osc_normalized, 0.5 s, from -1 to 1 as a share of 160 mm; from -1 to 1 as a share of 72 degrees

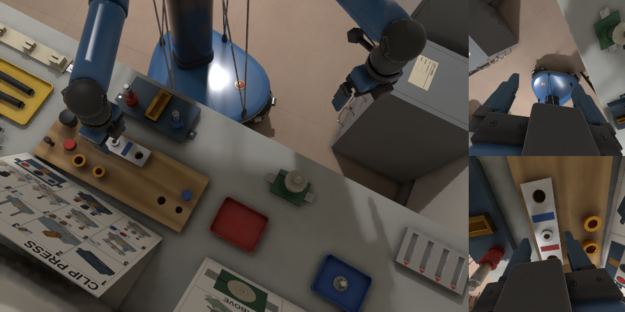R 403 -377 71, -1 0 -100, 66 -75 -1, 60. L 553 186 203, 0 0 -100, 0 -100 0, 94. Base. Camera 812 -277 1011, -26 17 -95, 36 93 7

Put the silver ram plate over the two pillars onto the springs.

[0.000, 0.007, -0.117, 0.002, -0.006, 0.006, -0.27, 0.000, 0.000, 0.000, 0.000, 0.000, 0.000, -1.00, 0.000, 0.000, 0.000]
